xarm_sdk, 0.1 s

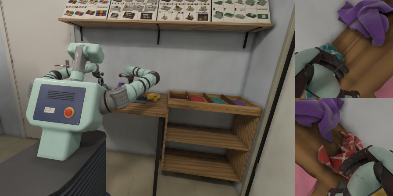R 705 -147 881, 0 0 -100, 100 3 0, 35, tips 13 16 104, 17 63 105, 3 63 105. L 706 133 882, -1 0 -100, -100 -3 1, 35, tips 13 -15 104, 17 -63 105, 3 -63 105. Base. Camera -534 -474 1158, 95 13 -27, 15 -99 6
right.set_servo_cartesian([704.6, -146.8, 881.4, -180.0, -0.2, 91.7])
right.set_gripper_position(367)
right.move_thumb(12.8, 15.8, 104.2)
right.move_index(17.4, 63.2, 105.3)
right.move_middle(3.3, 63.0, 105.2)
left.set_servo_cartesian([705.6, 133.0, 882.1, 179.7, -0.2, -88.3])
left.set_gripper_position(371)
left.move_thumb(12.5, -15.3, 104.2)
left.move_index(17.5, -63.0, 105.2)
left.move_middle(3.3, -63.2, 105.1)
base.move(0.0, 0.0, 0.0)

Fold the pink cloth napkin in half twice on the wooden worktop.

right.set_servo_cartesian([703.2, -144.0, 881.9, -180.0, -0.2, 91.7])
right.set_gripper_position(369)
right.move_thumb(12.9, 15.5, 104.2)
right.move_index(17.4, 63.3, 105.3)
right.move_middle(3.4, 62.8, 105.1)
left.set_servo_cartesian([704.2, 135.2, 882.5, 179.7, -0.2, -88.3])
left.set_gripper_position(375)
left.move_thumb(12.7, -15.0, 104.2)
left.move_index(17.4, -62.4, 105.2)
left.move_middle(3.3, -63.8, 105.1)
base.move(1.2, -1.1, 0.0)
